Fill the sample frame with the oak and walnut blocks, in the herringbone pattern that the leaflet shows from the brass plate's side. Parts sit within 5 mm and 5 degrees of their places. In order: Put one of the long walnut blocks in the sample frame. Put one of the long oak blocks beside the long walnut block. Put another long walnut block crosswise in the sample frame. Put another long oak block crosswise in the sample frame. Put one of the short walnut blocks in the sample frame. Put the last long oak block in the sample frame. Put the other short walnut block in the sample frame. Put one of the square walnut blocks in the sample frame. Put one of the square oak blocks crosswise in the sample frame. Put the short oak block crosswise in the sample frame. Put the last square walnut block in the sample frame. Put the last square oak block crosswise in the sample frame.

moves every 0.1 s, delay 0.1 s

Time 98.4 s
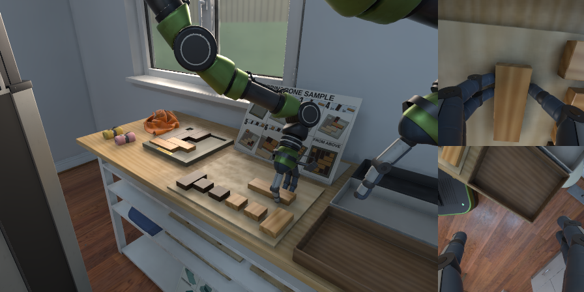C525 R573559337500600500600500492126t500425646i512574647m488574647e510472324 L547615417501600501433501426045t500532645i512470647m488470647e484513425

Lt500478493i500516496m500516496
Lt500478493i500517495m500517495
Li500518495
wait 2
R496496499e500496500 L499496499e504495500
R496489499e500490500 L499489499e504489500
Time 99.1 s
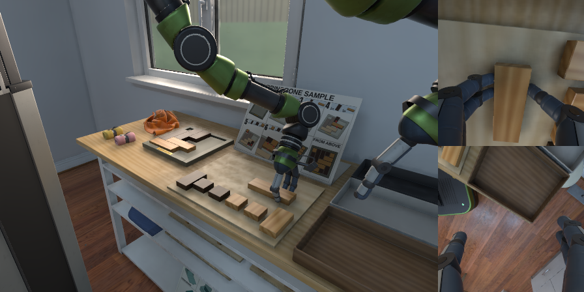C525 R573559337500600500600500492126t500425646i512574647m488574647e510472324 L547615417501600501433501426042t500530645i512471646m488471646e484513425

R496480499e499484500 L498480499e502481500
R495472499e498481499 L498473500e502475500
R495470499e498476499 L498470500e503471500
R495473499e502469500 L498473500e506469500
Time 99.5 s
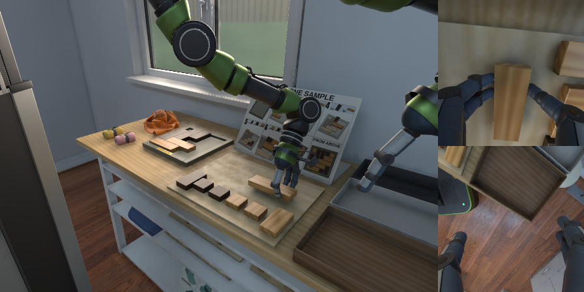C525 R573555337500600500600500492126t500425646i512574647m488574647e509469324 L547610417501600501433501426042t500530645i512471646m488471646e484509425

R495481499e503474500 L498481499e507477500
L499490499
hold
hold
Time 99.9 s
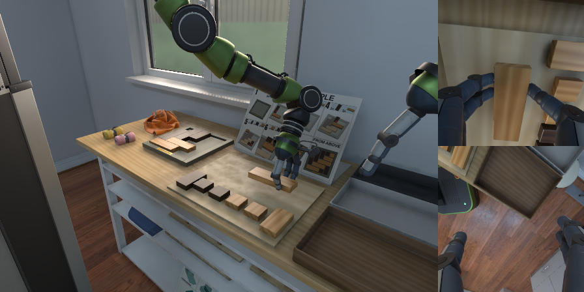C525 R572548337500600500600500492126t500425646i512574647m488574647e509462324 L546604417501600501433501426042t500530645i512471646m488471646e484501425

hold
hold
L496498501
L495498504
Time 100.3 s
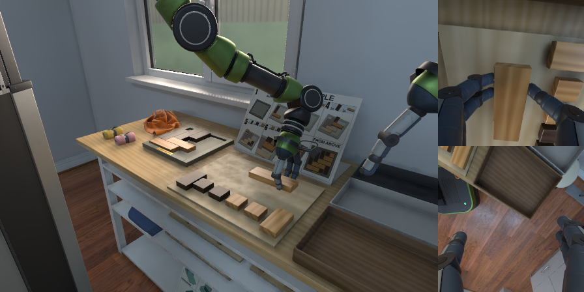C525 R573548337500600500600500492126t500425646i512574647m488574647e509462324 L547604417501600501433501426042t500530645i512471646m488471646e484502425

L493498508
L490498512
L486499517
L482499521501500500500
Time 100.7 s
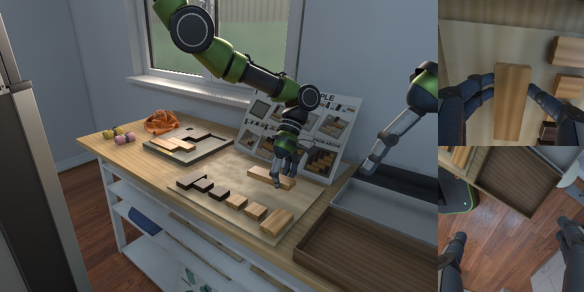C525 R572548337500600500600500492126t500425646i512574647m488574647e509462324 L545604419501600501433501426042t500530645i512471646m488471646e482503425

L478499527
L475499532
L471499538
L468500542
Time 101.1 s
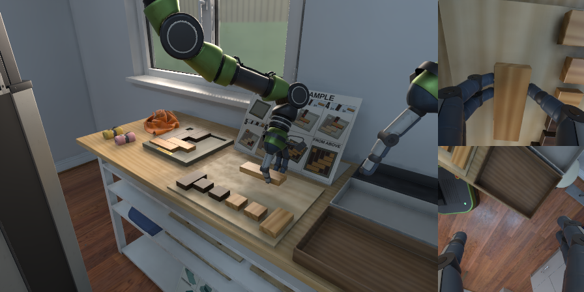C525 R572548337500600500600500492126t500425646i512574647m488574647e509462324 L539604427501600501433502426042t500530645i512471646m488471646e475506428

L464500546
L462500548
L462500549
L462500549501500501500
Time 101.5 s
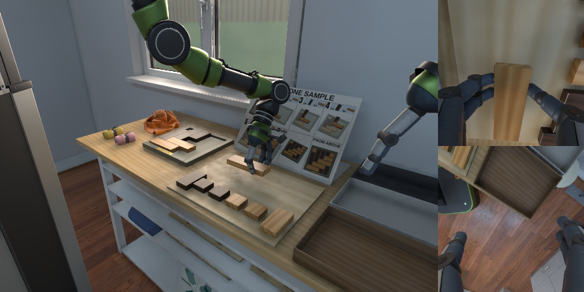C525 R572548337500600500600500492126t500425646i512574647m488574647e509462324 L529604441501600501433502426042t500529645i512471646m488471646e466510431

L462499548
L462498549
L461499549
L462499549
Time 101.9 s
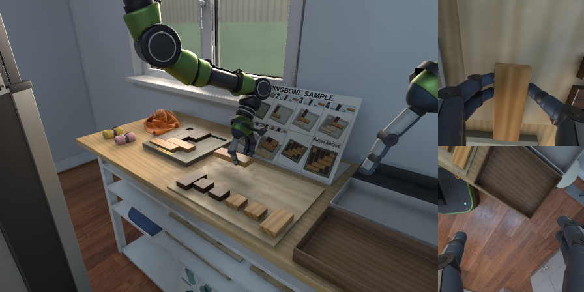C525 R572548337500600500600500492126t500425646i512574647m488574647e509462324 L516604459501600501433501426042t500529645i512471646m488471646e458512435

L462500549502501501500
L463500549
L463500549
L462500549
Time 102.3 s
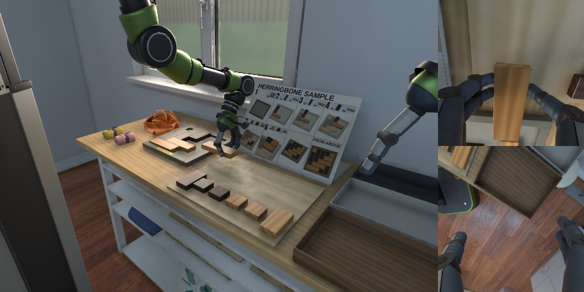C525 R572548337500600500600500492126t500425646i512574647m488574647e509462324 L506604473501600502432502426042t500529645i512471646m488471646e455512438

L463500549
L464499548
L467499545
L469500540
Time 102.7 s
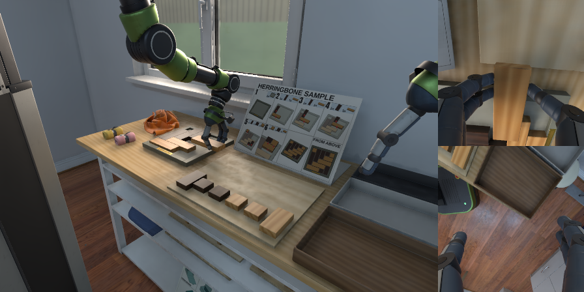C525 R572548337500600500600500492126t500425646i512574647m488574647e509462324 L494605491501600502432502427042t500529645i512471646m488471646e454511445

L473500535
L477501529
R497499498 L482504522
L487507514
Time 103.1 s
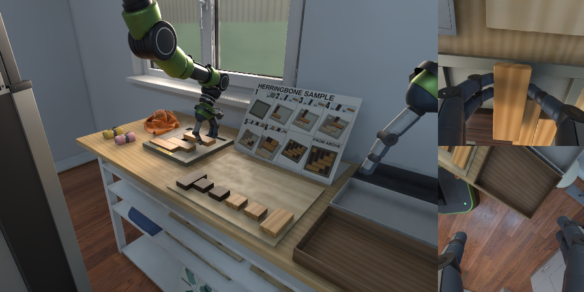C525 R572548338500600500600500492126t500425646i512574647m488574647e509462324 L486606502501600502432502427042t500529645i512471646m488471646e454509452

L492507507
L496506503
hold
L499501500
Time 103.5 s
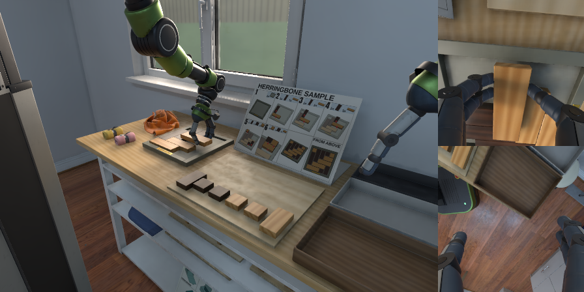C525 R572548337500600500600500492126t500425646i512574647m488574647e510461324 L483608505500600502432502427042t500529645i512471646m488471646e455508454

hold
hold
hold
L500499499501500500500
L500500499
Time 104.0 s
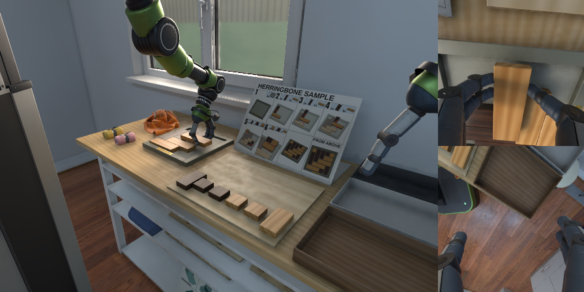C525 R572548337500600500600500492126t500425646i512574647m488574647e510461324 L483609505500600503432502427042t500529645i512471646m488471646e455507455

L499502499
L499503499
L499503499
L499504498
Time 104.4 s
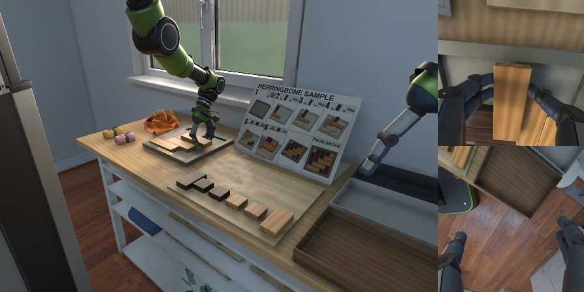C525 R572548337500600500600500492126t500425646i512574647m488574647e510461324 L483610505500600503432503427042t500529645i512471646m488471646e456507455

L499505498
L499505499
L499505499
L500505499
